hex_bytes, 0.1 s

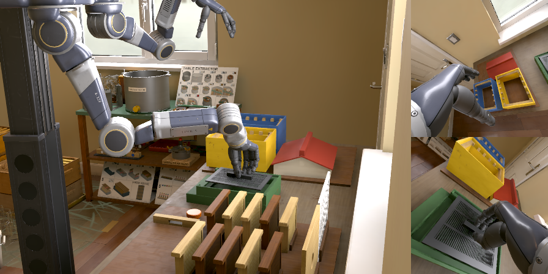R 90 521 1372, 3 100 5, 37 -6 93, 7, tips 14 35 123, 22 57 125, 4 58 125, -13 57 121, -27 54 109. L 30 133 1714, 0 100 0, -100 0 9, 96, tips 15 12 123, 21 -106 124, 4 -106 125, -13 -107 122, -28 -104 102. Base. Camera 605, -1 28 96, 100 2 0

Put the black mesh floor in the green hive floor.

800800800800800800FFF800800800800800800800800800800800800800800800800800800800800800000800800800800800800800800800800800800800800800800800800
